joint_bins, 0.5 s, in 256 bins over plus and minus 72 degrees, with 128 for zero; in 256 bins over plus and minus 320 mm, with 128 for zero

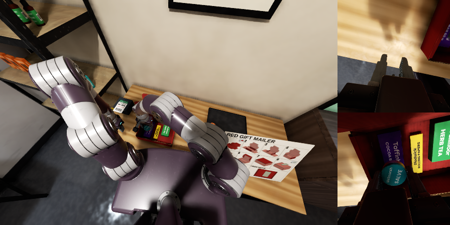R joints -56 47 22 72 0 39 62, 325 202 84, 0 -1 -100, -11 -99 1, 53. L joints 40 17 27 125 -1 11 -46, 267 364 128, 0 1 -100, -12 -99 -1, 30. Torso joints 746. Base. Camera 10 11 808, 53 6 -85, 12 -99 0

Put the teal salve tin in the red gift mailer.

128 137 129 122 128 123 128 184 128 128 128 128 128 128 128 80 128 128 128 128
